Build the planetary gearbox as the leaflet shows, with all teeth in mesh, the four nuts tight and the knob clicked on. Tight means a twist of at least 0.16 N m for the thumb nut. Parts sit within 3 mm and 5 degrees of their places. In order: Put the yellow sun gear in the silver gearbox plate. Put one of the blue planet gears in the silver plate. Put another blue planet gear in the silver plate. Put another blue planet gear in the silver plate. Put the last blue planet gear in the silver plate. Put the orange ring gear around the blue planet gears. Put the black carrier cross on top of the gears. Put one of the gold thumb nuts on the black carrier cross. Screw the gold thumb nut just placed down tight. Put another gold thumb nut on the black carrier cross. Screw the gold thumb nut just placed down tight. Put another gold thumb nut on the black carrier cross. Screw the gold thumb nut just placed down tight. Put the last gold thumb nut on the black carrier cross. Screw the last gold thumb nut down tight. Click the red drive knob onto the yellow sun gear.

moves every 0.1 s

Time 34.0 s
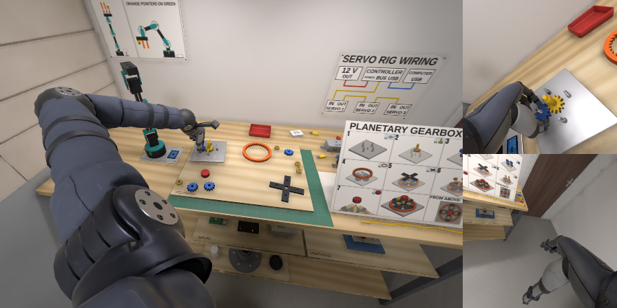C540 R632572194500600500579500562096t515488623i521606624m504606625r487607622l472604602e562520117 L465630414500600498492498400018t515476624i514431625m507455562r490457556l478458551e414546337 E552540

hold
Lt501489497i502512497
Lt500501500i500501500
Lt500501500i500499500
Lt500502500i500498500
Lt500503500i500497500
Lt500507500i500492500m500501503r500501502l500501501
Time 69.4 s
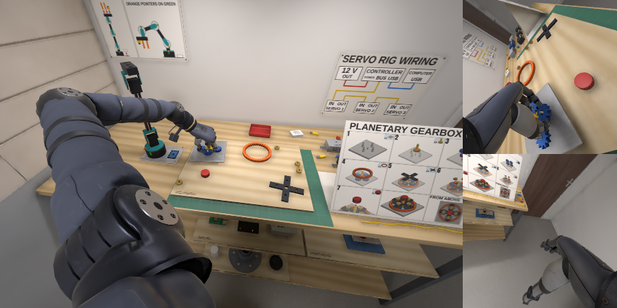C540 R632572194500600500579500562096t515488623i521606624m504606625r487607622l472604602e562521117 L473627405500598522400498507019t516477624i515433625m507455562r490457556l478459551e414547337 E552540

L499501500500511500500
L499502500500507500500
L500502500500498500500
L500501499500495500500
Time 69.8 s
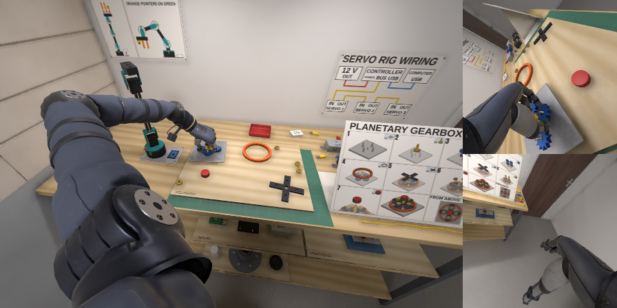C540 R632572194500600500579500562096t515488623i521606624m504606625r487607622l472604602e562521117 L473628405501598522401498512018t516477624i515433625m507455562r490457556l478459551e414548338 E552540

hold
hold
hold
L499502500
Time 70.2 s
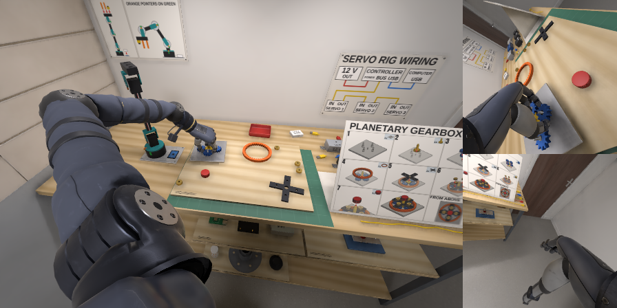C540 R632572194500600500579500562096t515488623i521606624m504606625r487607622l472604602e562520117 L473628405501598522401498511018t515477624i515433625m507455562r490457556l478459551e414548337 E552540

L499504500
L500506500
L500506500
hold
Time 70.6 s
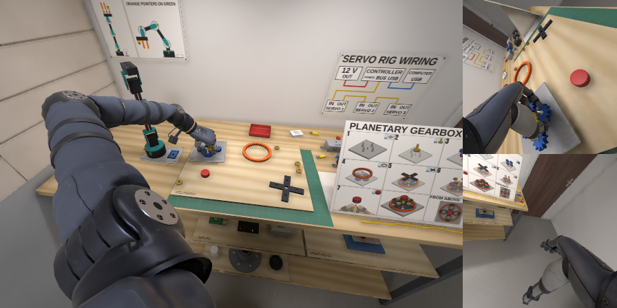C540 R632572194500600500579500562096t515488623i521606624m504606625r487607622l472604602e562520117 L473630405501597522401498511018t515477624i515433625m507455562r490457556l478459551e415549338 E552540

hold
hold
Lt501483496i503516496
Lt500494499i501505499
Lt500501500i500499500
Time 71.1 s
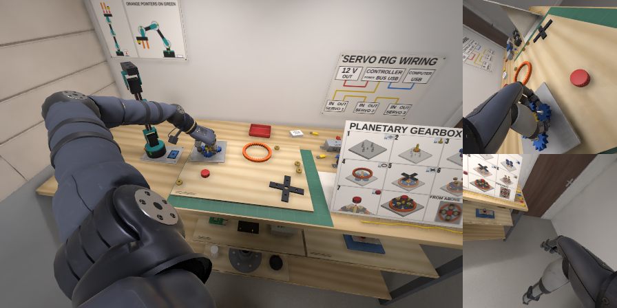C540 R632572194500600500579500562096t515488623i521606624m504606625r487607622l472604602e562521117 L473630405501597522401498511020t515478624i515431625m507455562r490457556l478459551e415549338 E552540

Lt500502500i500498500
Lt500503500i500497500
Lt500504500i500497500
Lt500510500i500489500m500501505r500502504l500500503
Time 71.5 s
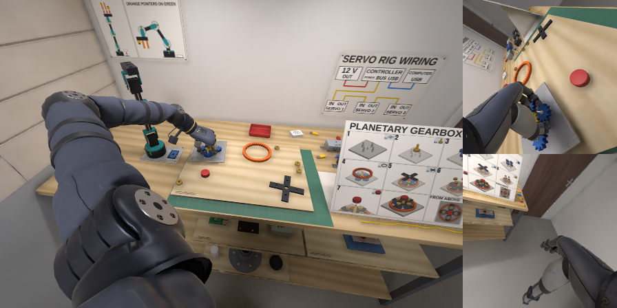C540 R632572194500600500579500562096t515488623i521606624m504606625r487607622l472604602e562521117 L473630405501597522401498511025t515482624i515428625m507455563r490457556l478459551e415549338 E552540

Lt500507500i500487500m500502507l500501503
Lt500504500i501488500m500502507r500502507l501502506
Li501492500m500500506l501501503
Lm500500505r500500504l500500503
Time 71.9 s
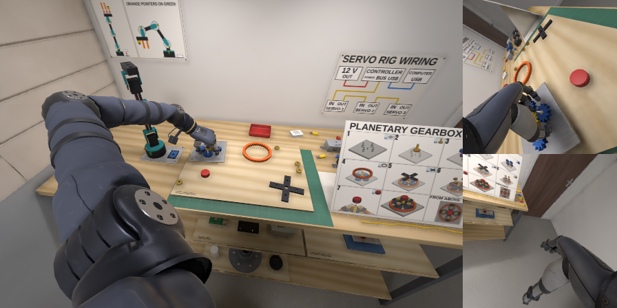C540 R632572194500600500579500562096t515488623i521606624m504606625r487607622l472604602e562521117 L473630405501598522401498511037t515488624i515415625m507456571r490460563l478460556e415549338 E552540

Li500498500r500500502l500500502
L500499500i500501500r500500502
L500492501r500500502
L500481501i500503500l501500501
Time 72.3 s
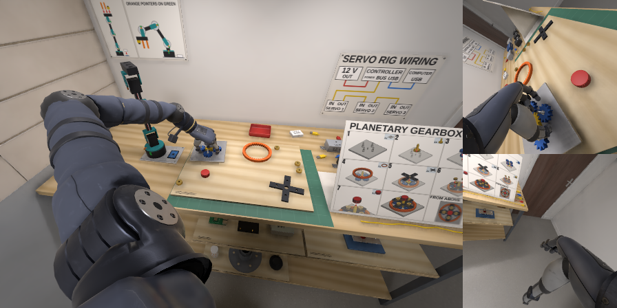C540 R632572194500600500579500562096t515488623i521606624m504606625r487607622l472604602e562520117 L473628405501598522401498511037t515488624i515415625m507457574r490460565l478460558e414548337 E552540

L499470500i500504500
L500463500
L512464502l500501501
L523470504
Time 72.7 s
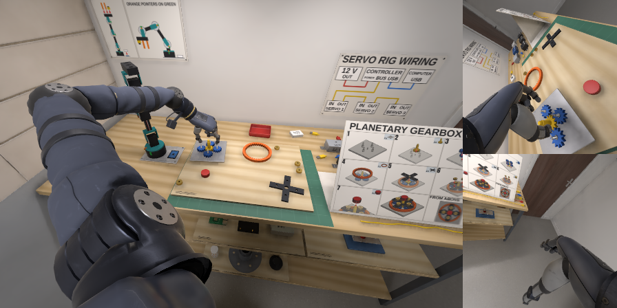C540 R632572194500600500579500562096t515488623i521606624m504606625r487607622l472604602e563521117 L476613405501597522401498511035t515488624i515419625m507457574r490459566l479461559e413544336 E552540

L529484504
L527495504
L517501502
hold
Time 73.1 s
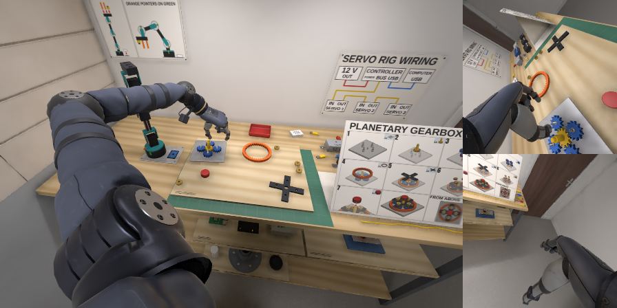C540 R632572194500600500579500562096t515488623i521606624m504606625r487607622l472604602e562520117 L485611406500598522401498511035t515488624i515419625m507457574r490459566l478461560e416549339 E552540

hold
hold
hold
hold
Lt500506501i500492500m499499505r500500501
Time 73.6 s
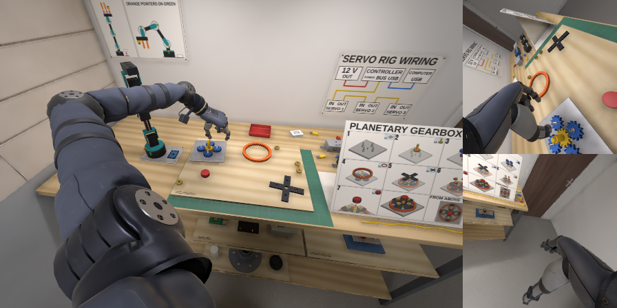C540 R632572194500600500579500562096t515488623i521606624m504606625r487607622l472604602e562520117 L485611406501598522401498511035t515488624i515419625m507457574r490459566l478461560e416549339 E552540

Lt500522499i501476495m498488524r499499515l501500505
Lt498536492i504466490m497454540r497475542l499493529
Lt500537485i505462483m498423529r496434545l494459545
Lt499527485i505474486m499426508r498415522l489422524
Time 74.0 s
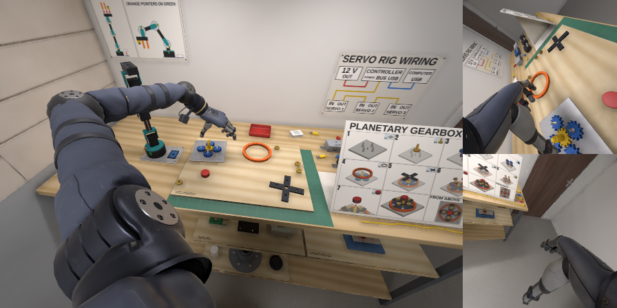C540 R632572194500600500579500562096t515488623i521606624m504606625r487607622l472604602e562520117 L485611406501598522401498511096t514526615i519379613m503398616r486418615l475441602e416549339 E552540

Lt500514489r500438499l489425497
Lt501506495r502473491l496454478
Lt501503497r501489494l501486488
L502500500r500494496l502494493
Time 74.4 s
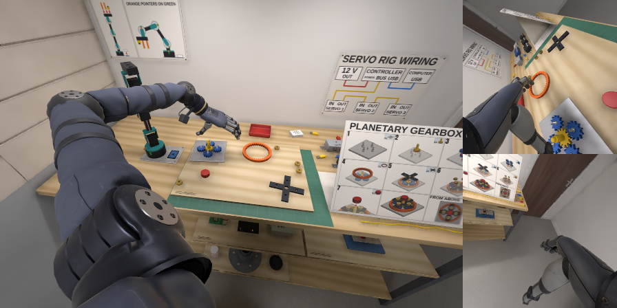C540 R632572194500600500579500562096t515488623i521606624m504606625r487607622l472604602e562521117 L485611406501598522401498511096t515536607i521371607m504370608r488371606l469377586e416549339 E552540

L511499502499497500500
L523499503498493499500
L536501504496487498500
L545503506494483498500
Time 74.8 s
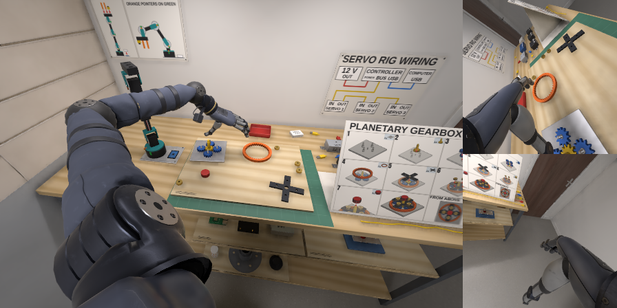C540 R632572194500600500579500562096t515488623i521606624m504606625r487607622l472604602e562521117 L494611407500598519400500501096t515537606i521371607m504370608r487369604l469375583e419555342 E552540

L552503508493478497500
L555503509493474497500
L556505508493473497500
L552509507493475497500
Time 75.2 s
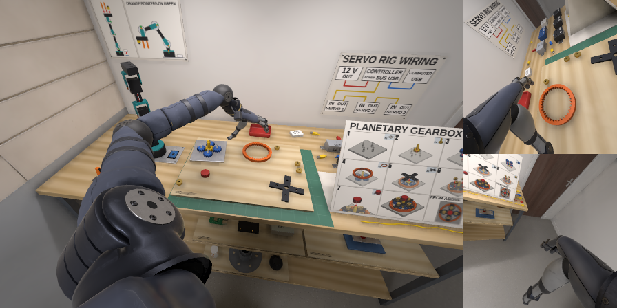C540 R632572194500600500579500562096t515488623i521606624m504606625r487607622l472604602e562520117 L519613411499600506408502462096t515537606i522371607m504370608r487369604l469375583e434572349 E552540

L537521505494480497500
L521531502496486498500
L507532501499492499500
L501525500
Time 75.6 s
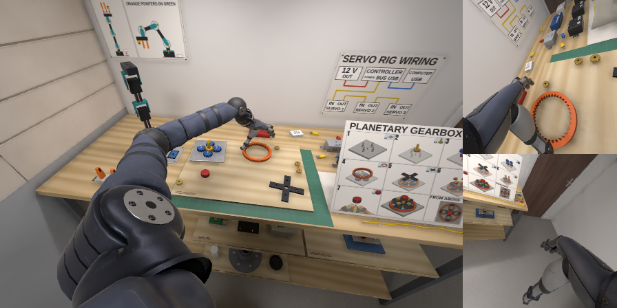C540 R632572194500600500579500562096t515488623i521606624m504606625r487607622l472604602e562520117 L527625411501600501416502446096t515537606i522371607m504370608r487369604l469375583e443579351 E552540

L499514500
hold
hold
hold
L500509500
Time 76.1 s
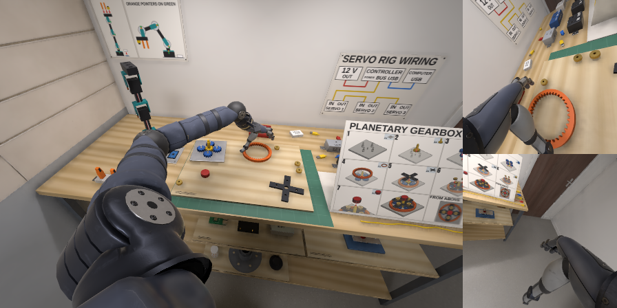C540 R632572194500600500579500562096t515488623i521606624m504606625r487607622l472604602e562521117 L527627412501600501416502446096t515537606i522371607m504370608r487369604l469375583e443580350 E552540

L500517501499500500500
L500520501
L500516501
L500509500
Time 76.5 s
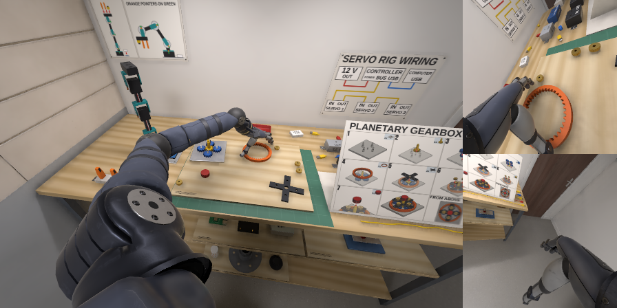C540 R632572194500600500579500562096t515488623i521606624m504606625r487607622l472604602e562520117 L527634412501600500416501446096t515537606i522371607m504370608r487369604l469375583e444583350 E552540

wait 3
L500500500
hold
L500501500
L501501500501500499500
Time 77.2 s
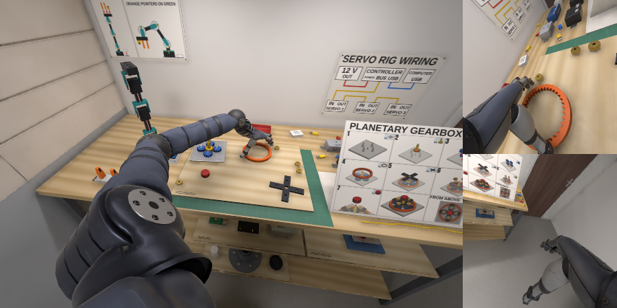C540 R632572194500600500579500562096t515488623i521606624m504606625r487607622l472604602e562520117 L528635412501600501416501446096t515537606i522371607m504370608r487369604l469375583e444583350 E552540

hold
hold
hold
Lt500496504i500504504m500504504r500504504l501503504
Lt500488509i500511510m500512510r500512510l503509511
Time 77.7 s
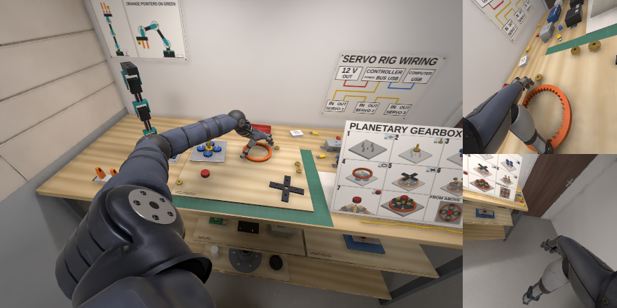C540 R632572194500600500579500562096t515488623i521606624m504606625r487607622l472604602e562520117 L528635412502600501416503446096t515536607i521371608m504371609r487370605l469376584e444583350 E552540

Lt500488509i500511510
Lt500490507i500513509m500512509r500512509l501509509
Lt500502500i500507504m500512508r500512508l500510508
Lt500503497i499505502m500500499r500505503l500505504
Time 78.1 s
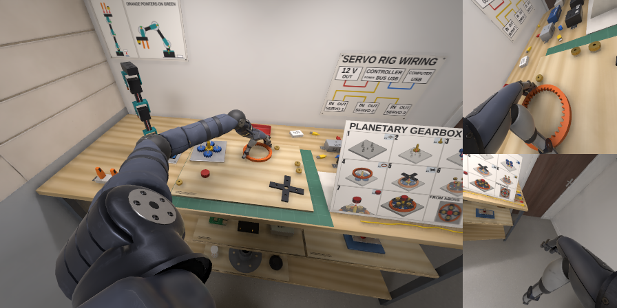C540 R632572194500600500579500562096t515488623i521606624m504606625r487607622l472604602e562521117 L528635412502600502416503446096t515528614i522381617m504383620r487385617l472388596e444583350 E552540

Lt500497500i499505502
Lt500491504i499504501m501497496
Lt500490505i500503501m500501499
Lt500495503i500502501m500502501r500501501l500501501
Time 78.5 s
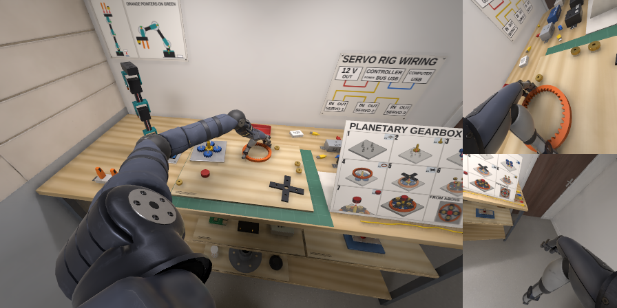C540 R632572194500600500579500562096t515488623i521606624m504606625r487607622l472604602e562521117 L528635412502600501416503446096t515526615i521382617m504382617r487386618l472390598e444583350 E552540

L500501500t499499499i500505502r500501500
Lt498501499i500508504m500503502r500503501
Lt498499500
L500500500t499493504i500511506m500506503r501502501l500503502
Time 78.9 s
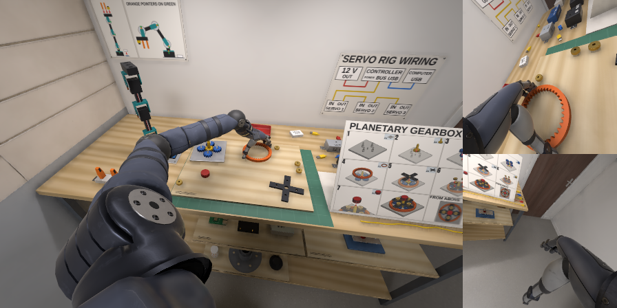C540 R632572194500600500579500562096t515488623i521606624m504606625r487607622l472604602e562521117 L528635412502600501416503446096t515525615i521382617m504382618r487387618l472391599e444583350 E552540

L500497500
L500493500
L500491500
L500488500t497495502r500503501
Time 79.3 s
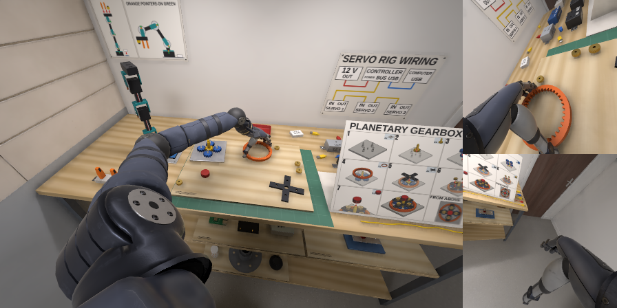C540 R632572194500600500579500562096t515488623i521606624m504606625r487607622l472604602e562520117 L528633412502600501416503446096t516523617i522381618m504382619r487386618l472393601e443583350 E552540

L500480500
L498471500
L489464500
L476461500500499500500
